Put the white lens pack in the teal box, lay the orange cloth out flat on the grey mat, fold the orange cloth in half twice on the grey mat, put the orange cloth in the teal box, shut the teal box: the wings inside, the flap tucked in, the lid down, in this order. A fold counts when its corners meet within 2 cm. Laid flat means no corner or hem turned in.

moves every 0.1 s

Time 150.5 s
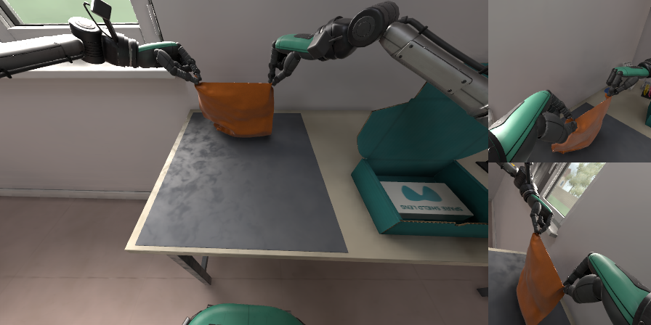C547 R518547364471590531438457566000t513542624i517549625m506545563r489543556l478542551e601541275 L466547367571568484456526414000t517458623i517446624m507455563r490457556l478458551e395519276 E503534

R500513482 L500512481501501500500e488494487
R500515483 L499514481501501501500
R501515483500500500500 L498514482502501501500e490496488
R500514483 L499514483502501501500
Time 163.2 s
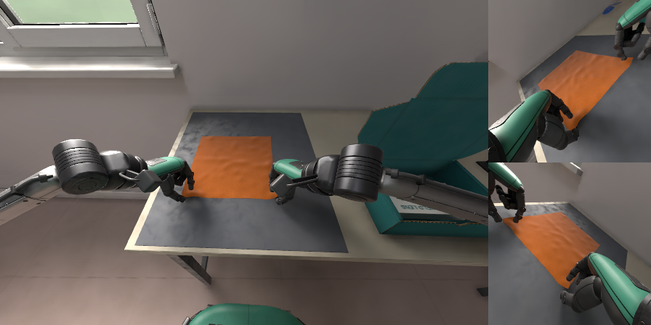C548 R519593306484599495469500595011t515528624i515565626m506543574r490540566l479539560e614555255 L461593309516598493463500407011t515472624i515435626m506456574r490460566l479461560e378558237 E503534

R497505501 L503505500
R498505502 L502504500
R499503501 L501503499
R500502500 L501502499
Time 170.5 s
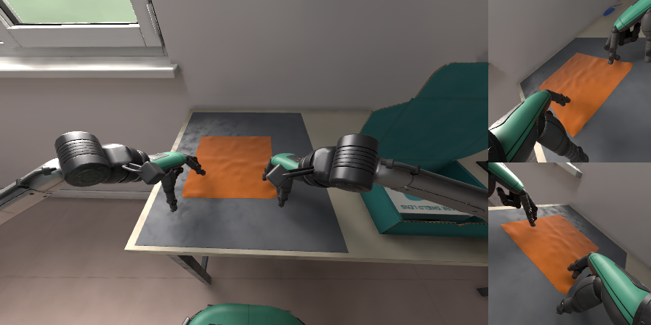C548 R518591309484599495469500595074t512502626i521594628m505587625r490541562l479540555e613555257 L463591310516598493463500407096t515513623i524396625m506394625r490460566l479461560e380561240 E503534

Rt504486497i503512497m502518500r500500502l500500502
Rt503491498i501510497m501510500l500500502
Rt501504500i501502499m500496500r500499504l501499503 Lt500492502i500504501m500503500
Rt500511501i500493500m500488500 L501499501t500486502i500509501m500509500
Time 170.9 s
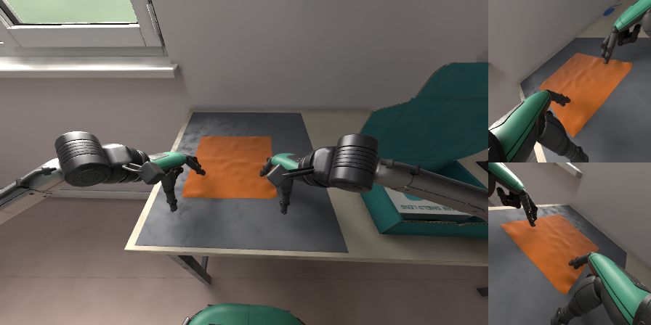C548 R518591309484599495469500595096t515490624i524602625m506604626r490541564l479540558e613555257 L463591310516598493463500407096t515511623i524397625m506394625r490460566l479461560e380561240 E503534

R499499501501500499500t500511501i500490500m500489500 L501499502501500502500t500484501i500511500m500512500
R498499502501500497500t500512500m500490500l500500501 L501499503502500503500t500489500m500512500
R498499502501500496500t500512500i500492499m500488500 L501499504502501504500t500491499i500507499m500512500
R498499503501500496500t500511500i500489500m500488500 L501499504502501504500t500489500i500511500m500512500
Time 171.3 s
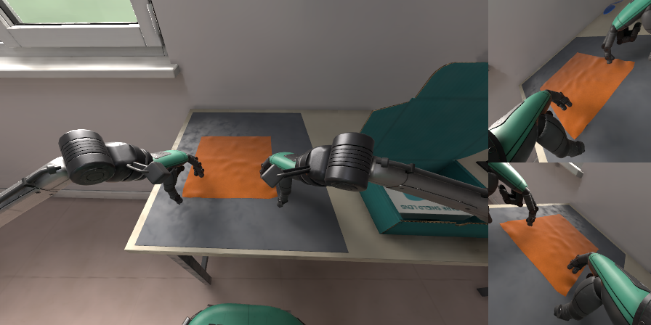C548 R517591310487599496469500595069t515505624i523591625m506588626r490540566l479539560e611556259 L463590312513599495462500407071t515495625i524409625m506409625r490460566l479461560e381563242 E503534

R497499504501500495500t500511500i500488500m500488500 L501499504502500505500t500486500i500512500m500512500
R498499504502501494500t500511500i500488500m500488500 L502499504502500505500t500488500i500512500m500512500
R498499504502500495500t500510500i500488500m500493500 L502499505502500505500t500490500i500512500m500512500
R498499503501500496500t500509500i500490500m500494500 L502499504502500505500t500501500i500501500m500501500
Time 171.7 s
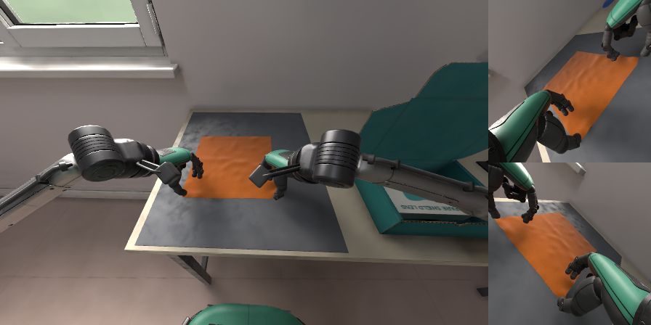C548 R516590312495600498470500595041t515518625i523576626m506573626r490540566l479539560e608556264 L464590314505600498462500408041t515480624i524424626m506424626r490460566l479461560e384565246 E503534

R498499503501500496500t500502500i500495500m500497500 L502499503502500504500t500496499i500503499m500503499r500500498l500500499
R499499502501500497500t500503500i500497500m500497500 L501499502501500503500t500498500i500504500m500504500r500499500l501500500
R499499501501500498500t500503499i500497499m500497499r500500499l500500499 L500499502501500502500i500505500m500505500r500500501
R500500501t500508498i500495499m500495498r500500497l500500498 Lt500498500i500504500m500504500r500500501l500500501
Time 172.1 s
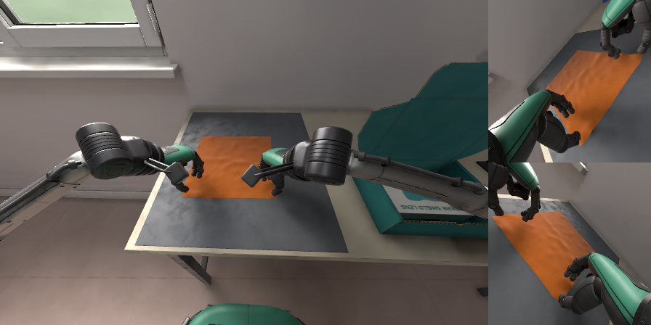C548 R516590313499600500470500595031t515523624i523569625m506570625r490540566l479539560e606556266 L464590315500600500462500408034t515478624i524429625m506429625r490460566l479461559e386567249 E503534

Rt500501500i501500500m500500499r500501500l500499500 Lt500496499l500499500
Ri500502501m500502501r500500501l500500501 Lt500499500i500501500
Lt500497500i500501500m500502500r500500499l500500499
L500501500t500494499i499504499m500504499r500500497l500500498
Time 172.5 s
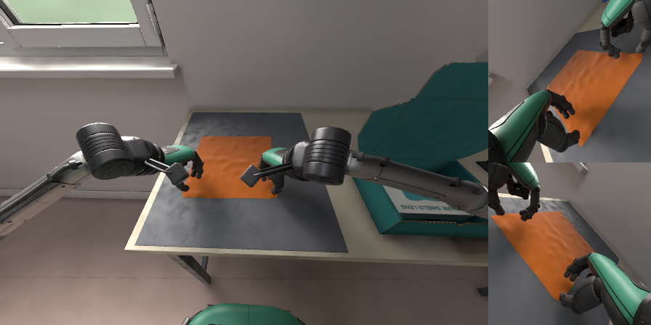C548 R516590313499600500470500595030t515525624i524570626m506570625r490540566l479539560e605556266 L464590315500600500462500408030t515475624i524430625m506431625r490460566l479460559e386567249 E503534

R500504500499500500500 L500504499499500500500t500501500i500500501m501500500r500500501l500501500
R500508501 L500507499498500501500i500499500m500498500r500500501l500500501
R501509501499500499500 L501509499
R501509502499500499500 L501509499499500501500
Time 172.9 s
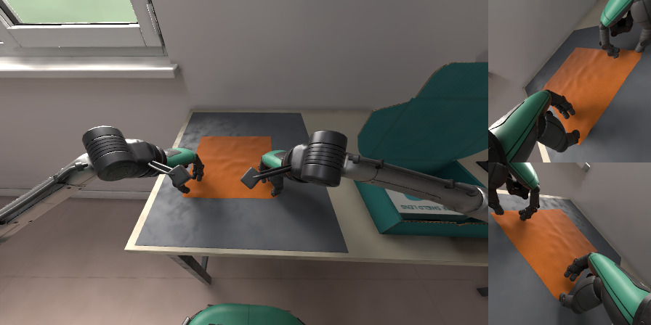C548 R516593313500600498470502595030t515524624i523570626m506570626r490540566l479539560e605557266 L464593315499600498462498408030t515475624i524431625m506430625r490460566l479461560e386568248 E503534

R500509502499500499500 L501510499498500501500
R500509501 L500509499
R500508500499500500500 L500508499
R501506499m500501500 L500507499t500499500i500498501
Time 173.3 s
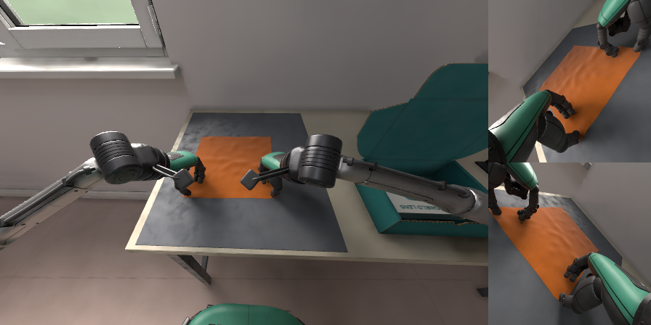C547 R516595315500600499470501595029t515524624i523569625m506569625r490540566l479539560e605558266 L464595316499600498462498407031t515476624i523431625m506430625r490460566l479461560e386569249 E503534

L500505499t500495499i500501500m500502500r500500499l500500499
R500505500498500499500i501501500m500501500 Lt501490498i500503500m500504499r500500497l501500497
Ri501502500m500502501 L500504500
R501504499 Lr500500497
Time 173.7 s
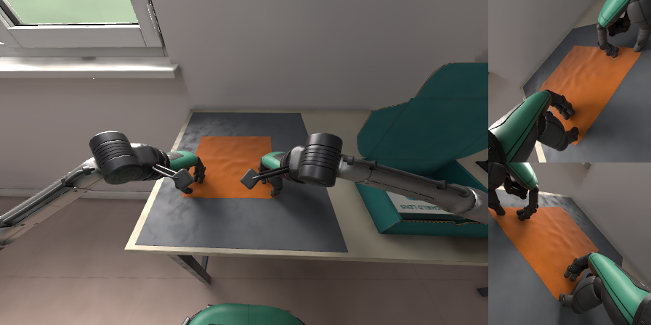C547 R516595314500600498470502595030t515524624i524568625m506569625r490540566l479539560e605558266 L464595315499600498462498407021t516468623i523432624m506433624r490460564l479461557e386569249 E503534

R501503499 Lt500499500m500501500r500500497l500500497
Lt499509502i501498501m500496502r500500502l500500502
Rm500502501 Lr500499503
Ri501502501 Ll500500504
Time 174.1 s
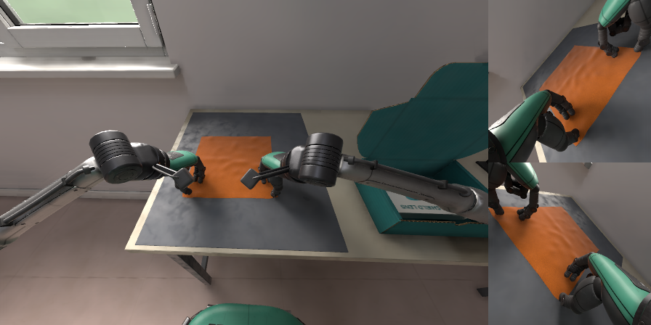C547 R516595314501600498470502595030t515524624i524569625m506569625r490540566l479539560e605558266 L464595315499600498462498407027t515474624i524431625m506432625r490460565l479461558e387569249 E503534

L500504499r500500502
L500504499i500498501
Rt500504500i500498501m500498501 Lt500496500i500501501m500502500
Rt500505500i500495500m500496500 Lt500495500i500504500m500504500
Rt500505500i500495500m500495500
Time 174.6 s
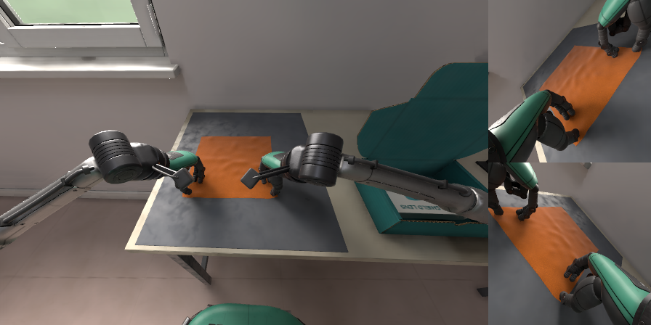C548 R516595314501600498470502595025t515528624i524568626m507568626r490540566l479539560e605557266 L464594315499600498462498407024t515472624i523432625m506434625r490460566l479461560e386569249 E503534

Rt500505500i500493500m500494500 L500504499t500496500i500505500m500504500
Rt500504500m500495500 Lt500496500i501500500m500504500
R500504498t500504500i500499500m500494500 L500503498m500504500
Rt500504500i499499499m500494500 Lt500496500i500499500m500505500
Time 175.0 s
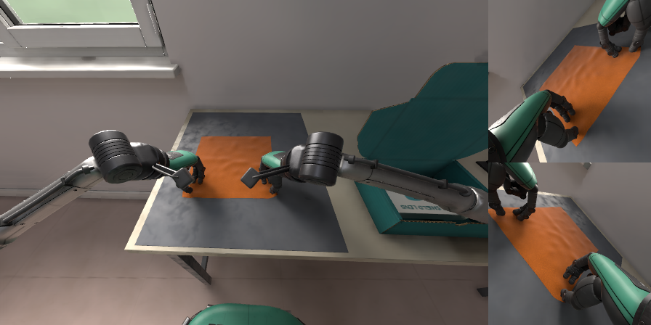C548 R516594314501600498470502595016t516533624i524567626m507561626r490540566l479539560e605557266 L464594315499600498462497407017t515468624i524432625m506439625r490460566l479461560e387569249 E503534

R500504498t499504500m500494500 Lt500496500m500504500
Rt499504500m500494500 Lm500505500
Rt500505500m500494500 Lt500496500m500505500
Rt500505500m500494500 L500504499t500496500m500505500
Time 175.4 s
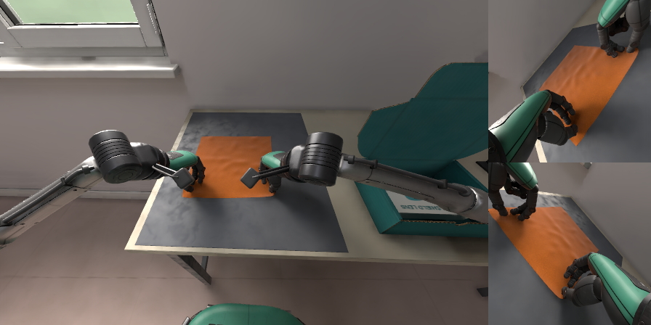C548 R516594314501600498470502595009t515537625i524567626m507555626r490540566l479539560e605557266 L464594315499600498462497407010t515463624i523431625m506445625r490460566l479461560e387569249 E503534

Rt500505500m500493500 Lm500505500
Rt500505500m500499499 Lt500496500m500505500
Rt500506500 L500503499t500496500m500505500
Rt500505500 Lm500505500
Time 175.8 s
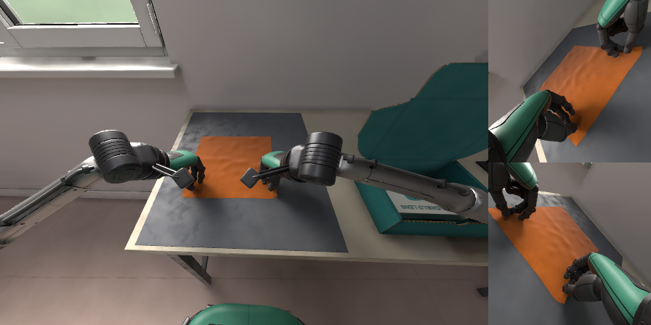C548 R516595314501600498470502595002t515543625i523566626m507554625r490540566l479539560e605557266 L464594315499600498462497407004t516459625i523431625m506450626r490460566l479461560e387568249 E503534

R500504498t500505500 Lt500495500
Rt500503498i500497499m499497499 Lt499494500
Rt500509497i500493499m499493498r500501498l500500498 Lm500501499
Rt501511495i500491498m499492497r500500497l501500497 Lt500496499i500502500m500503499
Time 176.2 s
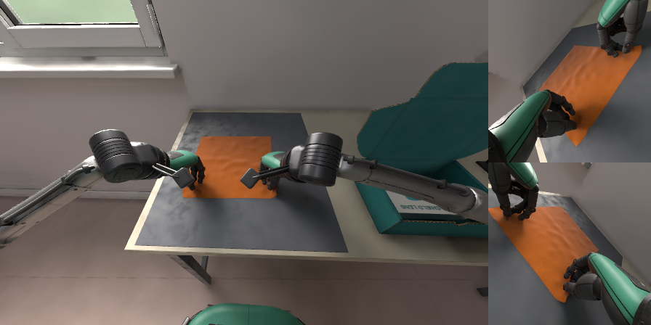C548 R516595314501600498470502595000t516546624i524566626m506552625r490540565l479539559e605557266 L464594315498600497462497408001t515457626i523432625m506451626r490460566l479461560e387569249 E503534

Lt500492497i500506499m500506498r500500499l500500499
Rr500500497l501501497 Lt501488496i500508499m499508497r500500497l500500497
Rr500500497 Lt500487495i499508498m499508496l501500497
Rl500500498 Lr500500497
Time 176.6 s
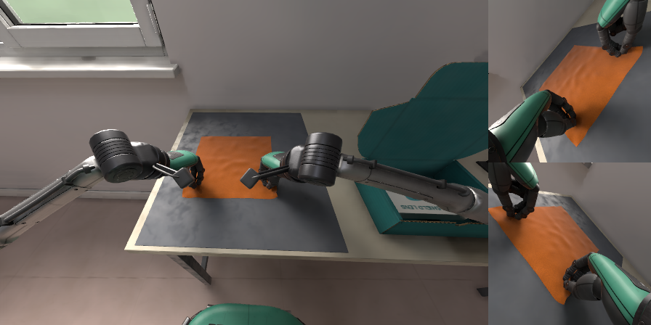C548 R516595314501600498470503595000t517549623i524560624m506552625r490540561l479540555e605557266 L464594315498600497462497408000t517450623i523439624m506453625r490460563l479461557e387569249 E503534

R500502498t499506498i499498500r500500498l500500498 Lt499492497i500501500m500506497r500500498l501500498
R500498498t499496501i500502501m500502500r499500500l501500500 L499498498t498503500i500497500m501497499r500500499l500499500
R500495498t498481502i500509501m500514501r500500503l500500503 L500495498t498518502i501491501m501484501r500500502l500500502
R500495500t499477501i500513500m500516500r500500504l500499504 Lt497527501i500488501m501476500l500500502
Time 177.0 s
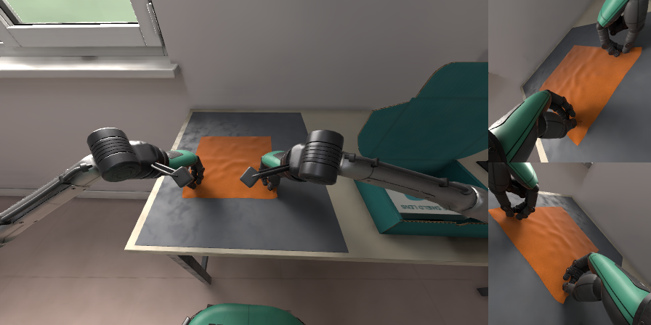C548 R516594314501600497470503595007t516540625i524565625m506559625r490540562l479540556e605557266 L464593314498600497462496408004t517458624i524434625m507445625r490460563l479461557e387568249 E503534

Rt498475500i500511500m500519500r500500504l500499504 L500498500m501478502l500500502
Rm500511500l500500502 Lt499517500m499486500r500500502l500500502
Rr500500502
Rt500497500l500500501 L500500500500499500500
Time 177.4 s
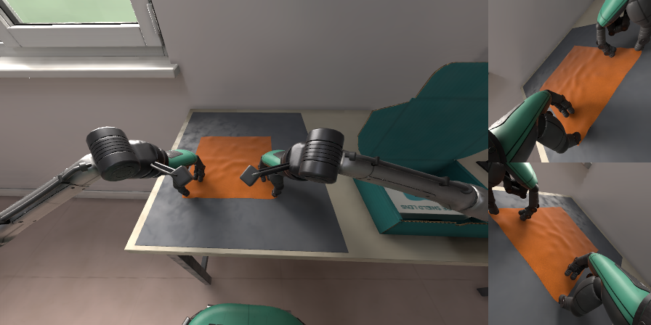C548 R516593314501600497470503595038t515520624i524573625m506573625r490540566l479539559e605557266 L464593315498600497462496408038t515480625i523427625m506426626r490460566l479461560e387568249 E503534

R501502500500503500500 L499502502500496500500
R502504501499507500500 L499504503500493500500
R503505501499509500500 L499505504500491499500
R503505501500509500500 L499505504500491499500
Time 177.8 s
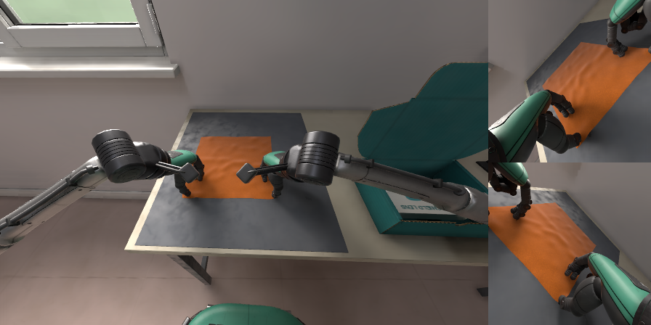C548 R517595314500600496479504598038t515520624i524573625m506573625r490540566l479539560e604558267 L464594316500600497472497404038t515480625i523428625m506427625r490460566l479461560e388570250 E503534

R502506500 L498505502500494500500
L498505501
R502505501 Li500497501
Ri500501500
Rm500501501 Li500496501m500498501
Ri500502501
Li500495500
Lm500498501
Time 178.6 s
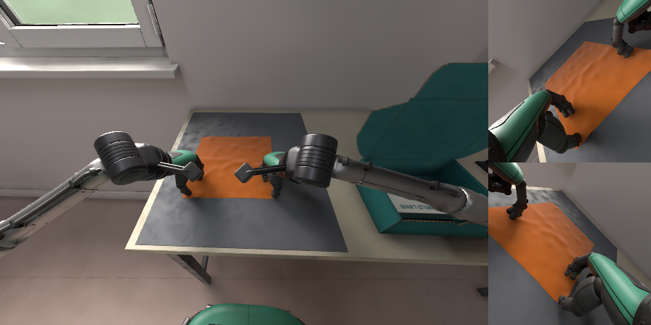C547 R517595315500600497482503598038t515520624i524573625m507573625r490540566l479539560e603559267 L464595317501600498475498403038t515481625i524428625m506427625r490460566l479461560e388571250 E503534

Rm499502501 Li500494500
Ri499503501
L499504501i500495501
Lm500497502
R502505500t500503500i500497500m500498501 Lt500496500i500499501m500501501
R502505497t500505500i500494500m500495500 L499505497t500494499i500504500m500504500
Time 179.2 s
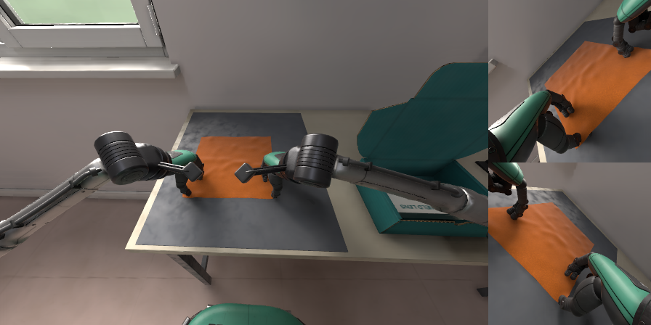C547 R517595315500600497482502598038t515520624i524573626m506574625r490540566l479539560e603559267 L464595317500600498475498403038t515480625i524426625m507427625r490460566l479461560e388571250 E503534

R502505494 L499505494t500494500i500505500m499505500
R501505494t500504500i500493499m500499499 L499504494498500501500t500495500m499501500
R501505495t500504500i499496499m500501500 Li500506500
Rt500501500i499495499m500499500 Lt499500500m500501500
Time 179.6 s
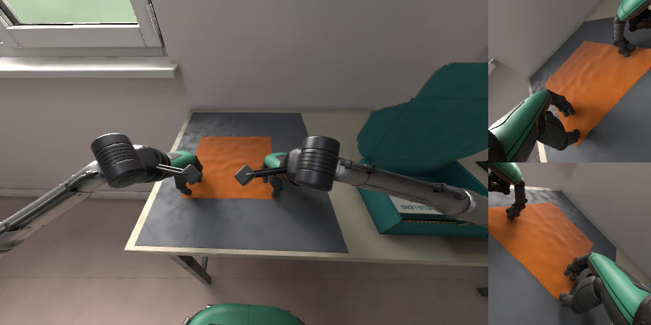C548 R517594313500600498482502598032t515526624i525574626m506571625r490540566l479539560e603559266 L464594315500600498476498403031t515473625i524431625m506425625r490460566l479461560e388570249 E503534

Rt501508498i499489498m500493499r500500499l500500499 Lt500490497i499505499m500508498r500500499l500500499
Rt502518494i498483496m500488496r500500497l500500497 Lt502480493i499510497m500514496r500500497l500500497
Rt502525491i498478495m499487495l501500497 Lt503473490i498514496m499517495
Rm499490496r500500497 Li498514496r500500497l501500497
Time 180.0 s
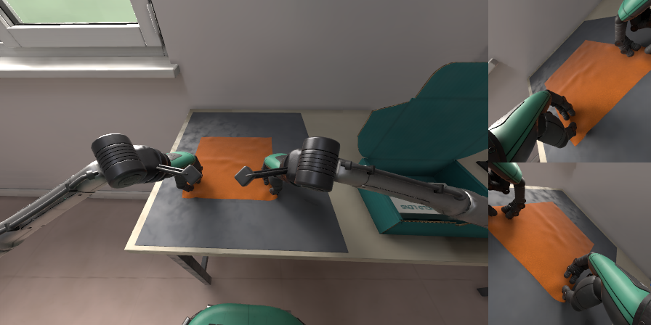C548 R517595313500600497482503598005t517542619i523564624m506560622r490540564l479539557e604559266 L464595315500600497476498403004t517456619i523436624m506437622r490460564l479461557e388570249 E503534

Rt501510497i499489497m500494499r500500497l501501497 Lt501491497m500505499r500500497l501499498
Rt498480508i501508503m501508505r500500502l500500502 Lt498518507i501495502m501494504r500500503l500500503
R500500499t498483508i501506503m501506505r500500504l499500503 L500501498t498519508m501495504
R499496497500501500500t498487505m500505503 L499496497t498516506i501498502m500499503
